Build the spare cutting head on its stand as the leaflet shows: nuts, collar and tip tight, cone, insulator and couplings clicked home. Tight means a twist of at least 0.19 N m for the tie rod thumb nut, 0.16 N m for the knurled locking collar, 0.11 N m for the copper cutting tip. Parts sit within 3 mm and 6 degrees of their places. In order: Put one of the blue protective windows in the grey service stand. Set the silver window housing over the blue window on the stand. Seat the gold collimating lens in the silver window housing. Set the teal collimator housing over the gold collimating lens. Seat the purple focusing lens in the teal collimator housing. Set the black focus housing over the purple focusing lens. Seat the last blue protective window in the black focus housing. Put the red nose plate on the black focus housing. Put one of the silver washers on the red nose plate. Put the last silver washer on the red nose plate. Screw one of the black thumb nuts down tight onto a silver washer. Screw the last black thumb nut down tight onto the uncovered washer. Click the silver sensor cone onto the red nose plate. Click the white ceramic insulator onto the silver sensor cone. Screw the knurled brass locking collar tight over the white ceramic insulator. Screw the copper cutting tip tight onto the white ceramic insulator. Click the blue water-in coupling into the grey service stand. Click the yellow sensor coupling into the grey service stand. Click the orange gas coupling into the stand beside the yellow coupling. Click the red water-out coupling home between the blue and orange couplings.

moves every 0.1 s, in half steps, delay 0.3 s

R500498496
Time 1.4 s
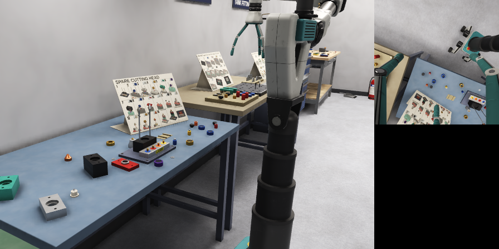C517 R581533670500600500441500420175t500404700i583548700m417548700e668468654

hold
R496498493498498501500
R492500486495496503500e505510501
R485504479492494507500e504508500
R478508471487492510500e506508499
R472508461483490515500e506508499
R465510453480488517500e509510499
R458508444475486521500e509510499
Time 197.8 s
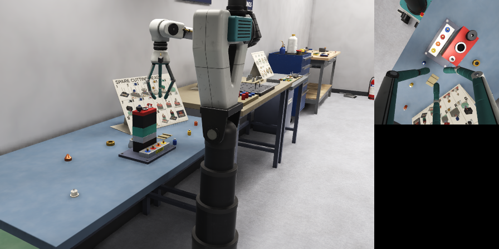C517 R473578615500600500408500539039t500474699i523513700m477513700e558516641

R578542597502450499500
R578542595502450499500
R578544595502450499500
R578544595502450499500
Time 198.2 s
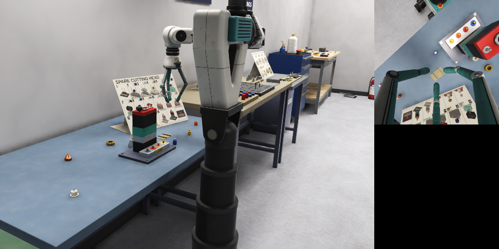C517 R485585631500600499401500512039t500474699i523513700m477513700e575511638

R578544595502450499500
R578544595503450501500
R578546595501450502500
R578544595501450502500
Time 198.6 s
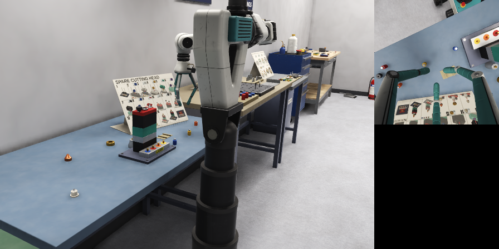C517 R499593649500600500402500481040t500474699i523513700m477513700e589504634

R578544595502450499500
R578546595502448499500
R578546595502450499500
R578546595502450499500
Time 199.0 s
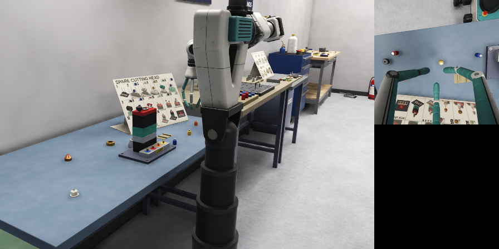C517 R510600663500600499409499457040t500474699i523513700m477513700e593502632

R578546595502450499500
R577548593503450501500
R574550592503450501500
R573552589503450501500
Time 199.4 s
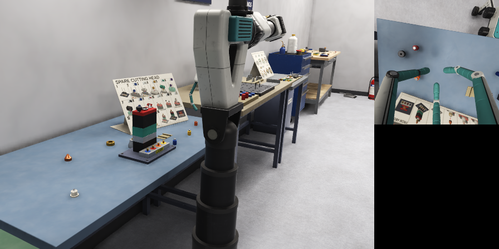C517 R523608679500600499425500434040t500474699i523513700m477513700e594501631

R567550580502454499500
R558550569502460499500
R544542553502468499500
R532534539502474499500
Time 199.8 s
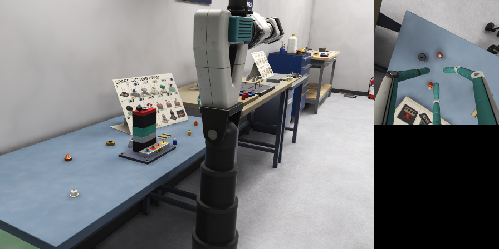C517 R534617694499600499446499416040t500474699i523513700m477513700e592503632

R520520522
hold
hold
hold
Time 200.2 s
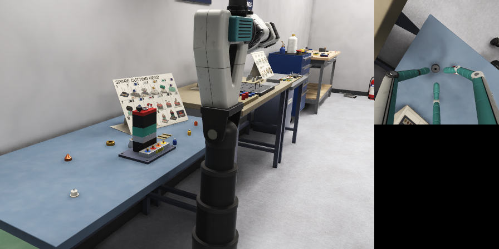C517 R541624703500600499462499408040t500474699i523513700m477513700e588508634

hold
R502514495
R505530491
R505542491
R502540495
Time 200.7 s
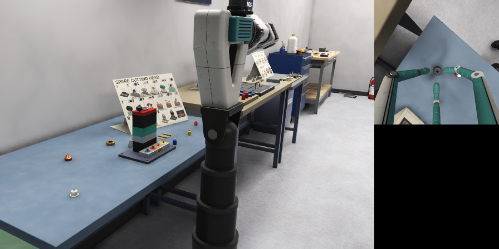C517 R542625704500600500464500407040t500474699i523513700m477513700e587509634

R500526496
hold
hold
R500498496t500503500i497498500m503498500
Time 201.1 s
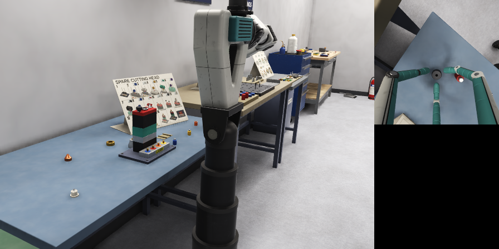C517 R543632703500600500464500407040t500474699i523513700m477513700e586511635

Rt500505500i495497500m505497500
Rt500505500i495497500
Rt500505500i495497500m505497500
Rt500505500i495497500m505497500
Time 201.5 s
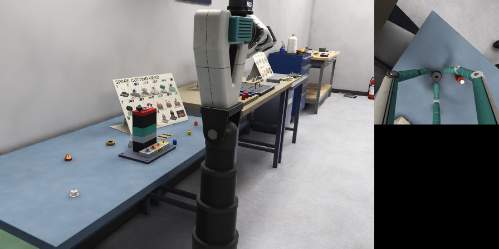C517 R543633703500600500464500407036t500476699i521512700m478512700e585512635

Rt500505500i495497500m505497500
Rt500505500i495497500m505497500
Rt500503499i495498498m505498498
Rt500508497i489494495m511494495
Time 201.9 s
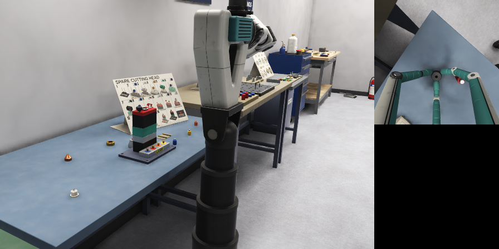C517 R543633703500600500464500407023t500482700i515508700m484509700e585512635

Rt500513495i483490492m517490492
Rt500514495i482489493m518490493
hold
hold
R496476491502496499500t500512496i483489493m517489493
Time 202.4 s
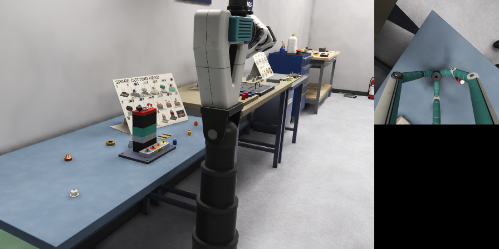C517 R543633703500600500464500407019t500484699i513508699m486508699e585512635

R489456479502490499500
R471436458501478502500
R455430435500466500500
R438428416500456500500
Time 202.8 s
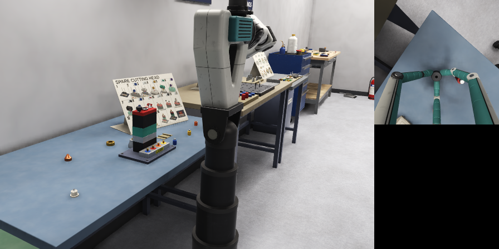C517 R543633703500600500464500407018t500484699i513508699m487508699e585512635

R429430404500452500500
R424432398500450500500
R421436397498448501500
R419438396498448501500
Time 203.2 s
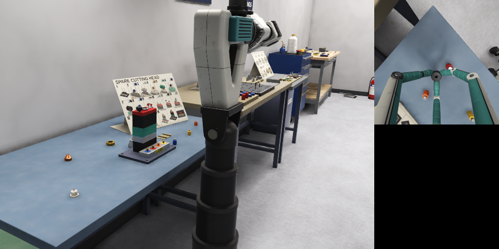C517 R536623695500600501479501402018t500484699i513508699m486508699e590505633

R419438396498448501500
R419438396500448500500
R420440395500450500500
R420440395500450500500
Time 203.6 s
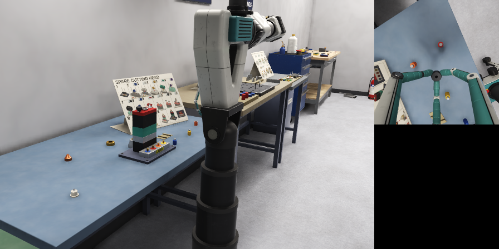C517 R524612679500600501508501400018t500484699i513508699m486508699e594501631

R419440396497450499500i484488493m516489494
R419440397497448499500
R419440396500448500500
R419442396500448500500
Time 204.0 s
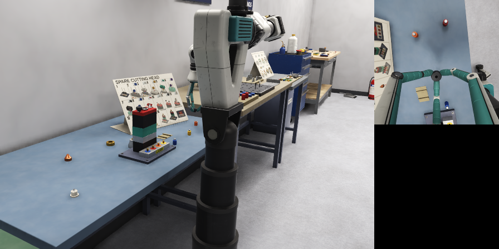C517 R510603662500600501536501407018t500484699i513508699m486508699e593501632

R419442396500448500500
R419442396500448500500
R419442396500448500500e423538524
R418444394499448498500
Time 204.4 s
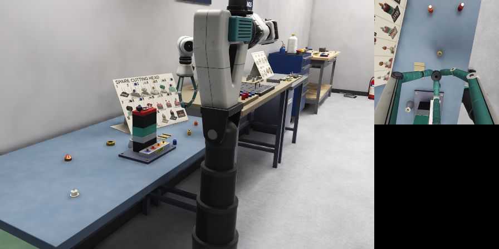C517 R497594646500600501561501421018t500484699i513507699m487508699e587506634

R418446394499448498500
R417452392499450498500
R416460395500450500500
R421470401498454501500
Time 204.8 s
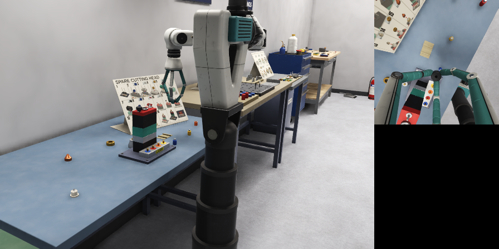C517 R484585630500600501581501442018t500484699i513507699m487507699e575513638

R429482411498458501500
R443494427500466500500
R456504443500474500500
R473504462500484500500
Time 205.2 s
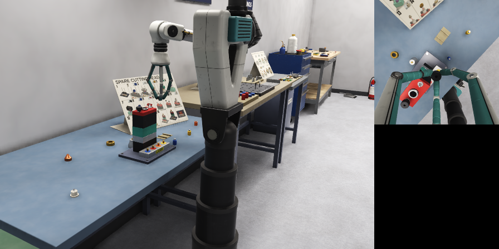C517 R470579613500600501594500467018t500484699i513507699m487507699e555520641

hold
hold
hold
hold
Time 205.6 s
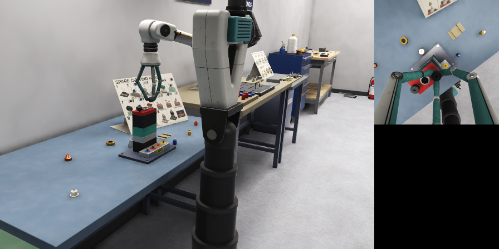C517 R462579603500600500598500483018t500484699i513507699m487507699e543525640

hold
R499498498i484488493m515489494
R500502500
R500506500
R500510500
R502512499
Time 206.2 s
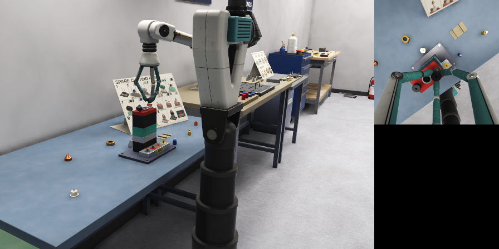C517 R461579602500600500599500484018t500484699i513507699m486507699e542525640

R501514497
R501514497
R501514497
R501512497
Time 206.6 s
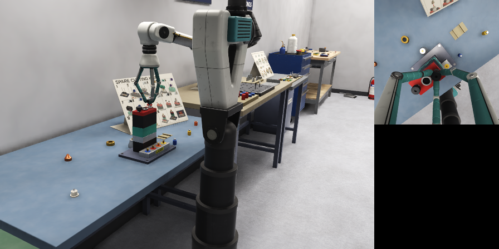C517 R461581603500600500599500484018t500483699i513507699m486507699e542525640

R501508497
hold
hold
R498502496500544500500
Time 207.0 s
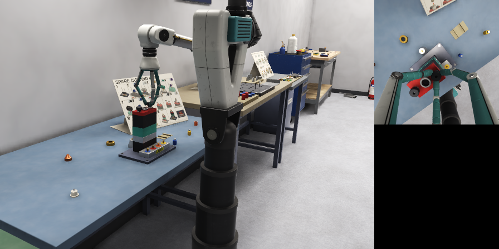C517 R461583603500600500599500484018t500484699i513507699m486507699e543527640

R498502496500588500500t500521492i476483488m524483488
R498502496500624500500t500526490i469479484m531479484
R498502496500638500500t500526489i468479483
R498500496500642500500m530478484
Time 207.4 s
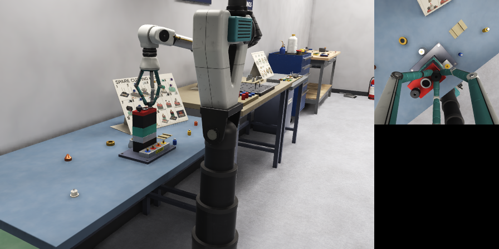C517 R461583603500600500596500473018t500484699i513507699m486508699e543527640

R498500496501644502500
R499500498501644502500e508504499
R499500498501644502500
R499500498500646500500
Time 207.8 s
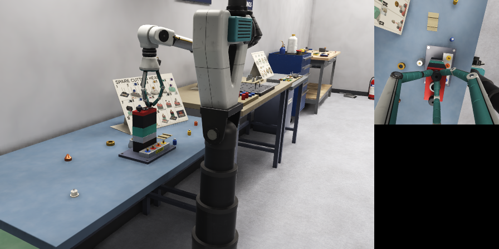C517 R461583603500600500553500415017t500485698i513507699m487508699e542528639

R499500498500646500500
R499500498500644500500
R499500498500644500500
R499500498500644500500
